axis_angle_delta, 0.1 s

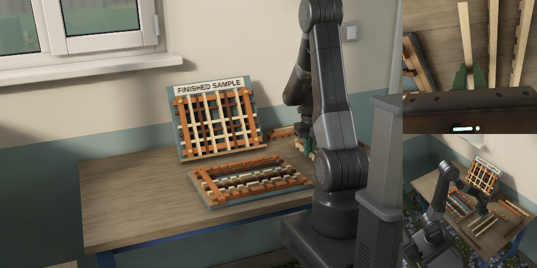R 444 -135 835, 0 0 -100, -3 -100 0, 11. Base. Camera -788 621 1481, 90 -25 -36, -29 -95 -6

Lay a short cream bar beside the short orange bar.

position: -0.2 2.0 2.9; gripper: 0.0
base: 0.0 0.0 0.0
